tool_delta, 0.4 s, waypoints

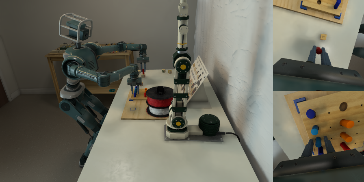R -55 738 1502, 0 100 -2, 100 0 -9, 36. L 21 662 1787, -3 94 -34, -99 1 10, 16. Base. Camera 786, -3 44 90, 100 6 0

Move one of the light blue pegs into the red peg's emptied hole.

R500500500500500501464 L500500500500500500484 B500500500
